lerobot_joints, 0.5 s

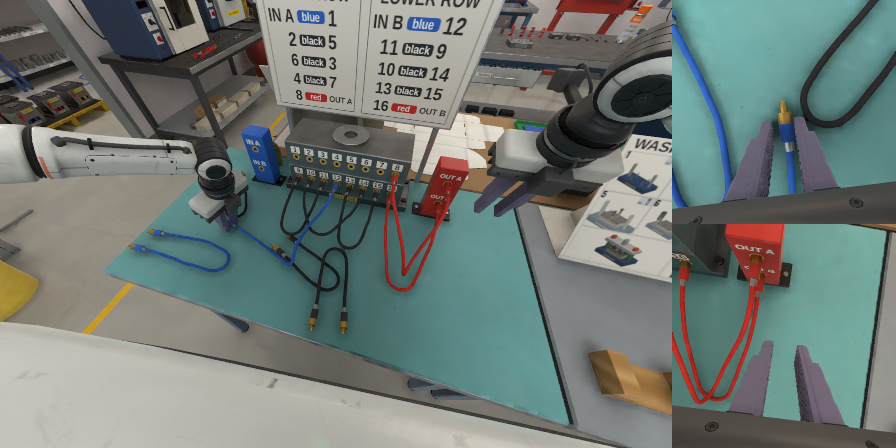R joints 88 51 -75 114 79 -96 67, 483 -228 1048, 29 -3 -96, -11 -99 0, 25. L joints 95 54 -119 99 72 -74 122, 480 383 865, 10 29 -95, 95 -31 0, 23. Torso joints 405. Base. Head 10 52. Camera 144 13 1367, 61 11 -79, 17 -98 0
{"right_j1.pos": 88.4, "right_j2.pos": 51.3, "right_j3.pos": -75.5, "right_j4.pos": 113.9, "right_j5.pos": 78.7, "right_j6.pos": -96.3, "right_j7.pos": 66.6, "right_grip.pos": 19, "left_j1.pos": 95.3, "left_j2.pos": 54.2, "left_j3.pos": -119.2, "left_j4.pos": 99.0, "left_j5.pos": 72.2, "left_j6.pos": -73.6, "left_j7.pos": 122.0, "left_grip.pos": 18, "t1.pos": 405.2, "forward.pos": 0.0, "left.pos": 0.0, "turn_left.pos": 0.0, "pan.pos": 10.1, "tilt.pos": 51.9}

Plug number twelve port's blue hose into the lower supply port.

{"right_j1.pos": 88.4, "right_j2.pos": 51.2, "right_j3.pos": -75.5, "right_j4.pos": 113.9, "right_j5.pos": 78.8, "right_j6.pos": -96.4, "right_j7.pos": 66.6, "right_grip.pos": 19, "left_j1.pos": 95.6, "left_j2.pos": 54.4, "left_j3.pos": -119.0, "left_j4.pos": 99.2, "left_j5.pos": 72.3, "left_j6.pos": -73.9, "left_j7.pos": 121.9, "left_grip.pos": 0, "t1.pos": 405.1, "forward.pos": 0.0, "left.pos": 0.0, "turn_left.pos": 0.0, "pan.pos": 10.0, "tilt.pos": 51.8}
